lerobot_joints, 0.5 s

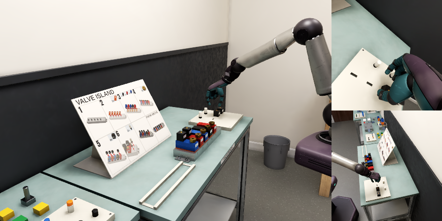R joints -30 25 -28 93 40 33 -43, 604 128 102, 0 0 -100, 92 39 0, 26, tips 15 19 124, 15 75 126, 6 44 74, -10 41 66, -21 39 60. Torso joints 549. Base. Camera -296 1109 472, 77 -56 -29, -60 -80 -3
{"j1.pos": -30.3, "j2.pos": 25.3, "j3.pos": -28.3, "j4.pos": 93.5, "j5.pos": 40.3, "j6.pos": 33.1, "j7.pos": -43.2, "grip.pos": 27, "thumb_x.pos": 14.9, "thumb_y.pos": 18.5, "thumb_z.pos": 124.3, "index_x.pos": 15.3, "index_y.pos": 74.8, "index_z.pos": 125.7, "middle_x.pos": 6.5, "middle_y.pos": 43.6, "middle_z.pos": 73.8, "ring_x.pos": -9.7, "ring_y.pos": 40.7, "ring_z.pos": 65.5, "little_x.pos": -21.1, "little_y.pos": 39.1, "little_z.pos": 59.9, "t1.pos": 548.9, "forward.pos": 0.0, "left.pos": 0.0, "turn_left.pos": 0.0}

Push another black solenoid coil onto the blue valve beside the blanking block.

{"j1.pos": -20.7, "j2.pos": 29.2, "j3.pos": -23.7, "j4.pos": 92.3, "j5.pos": 47.1, "j6.pos": 32.5, "j7.pos": -54.2, "grip.pos": 27, "thumb_x.pos": 15.0, "thumb_y.pos": 18.3, "thumb_z.pos": 124.3, "index_x.pos": 15.3, "index_y.pos": 74.9, "index_z.pos": 125.7, "middle_x.pos": 6.5, "middle_y.pos": 43.6, "middle_z.pos": 73.6, "ring_x.pos": -9.8, "ring_y.pos": 40.6, "ring_z.pos": 64.8, "little_x.pos": -21.5, "little_y.pos": 39.1, "little_z.pos": 59.3, "t1.pos": 549.1, "forward.pos": 0.1, "left.pos": 0.2, "turn_left.pos": 0.0}
